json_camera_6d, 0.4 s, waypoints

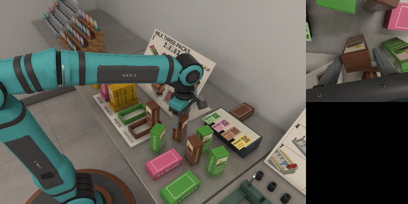R 107 69 834, 0 77 64, -63 50 -60, 64. Base. Camera 694, 0 -77 -64
{"arm": {"position": [0.107, 0.069, 0.834], "rotation": [0.778, 0.404, -0.481, -0.628, 0.499, -0.597], "gripper": 0.064}, "base": [0.000, 0.000, 0.000]}

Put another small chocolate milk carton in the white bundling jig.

{"arm": {"position": [0.108, 0.075, 0.839], "rotation": [0.778, 0.404, -0.481, -0.628, 0.499, -0.597], "gripper": 0.064}, "base": [0.000, 0.000, 0.000]}
